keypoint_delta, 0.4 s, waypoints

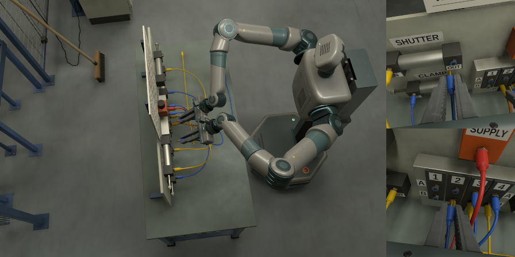R -124 1680 739, -71 70 -8, -12 0 99, 14. L -107 1572 585, -77 64 -9, -12 -1 99, 15. Base. Camera 2715, -4 93 38, 100 4 0

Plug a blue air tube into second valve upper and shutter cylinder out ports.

R495510505498500514501500485 L495510504502500485498500514 B500500500
